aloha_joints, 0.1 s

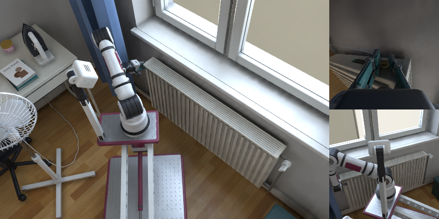R joints -24 55 -9 120 -112 52 100, 895 -45 636, 58 -65 -50, 16 -51 85, 22. Torso joints 205. Camera -540 -238 2184, 56 4 -83, -2 -100 -6
[-0.412, 0.955, -0.154, 2.100, -1.949, 0.900, 1.749, 0.19, 0.205]

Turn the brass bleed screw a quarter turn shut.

[-0.342, 0.878, -0.137, 2.088, -1.907, 0.721, 1.616, 0.00, 0.205]
